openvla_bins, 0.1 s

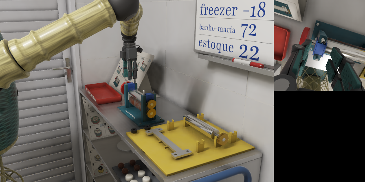R -35 -87 1446, 2 96 30, 43 26 -87, 44. Base. Camera 546, -2 -95 -30

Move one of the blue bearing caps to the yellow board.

128 133 129 128 128 128 99 128 128 128
